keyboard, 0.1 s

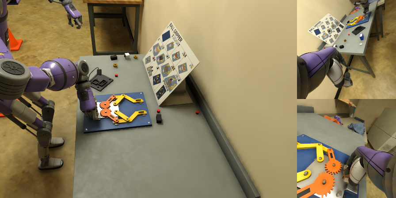R -169 711 589, 22 98 3, 21 -1 -98, 5, tips 18 32 106, 18 60 108, 7 45 65, -10 42 58. L -415 618 1230, -1 100 -1, -84 -1 54, 17, tips 17 -25 107, 17 -69 108, 6 -44 74, -10 -40 66. Base. Camera 1575, 7 70 71, 100 -10 0

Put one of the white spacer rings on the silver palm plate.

R> f2 x5
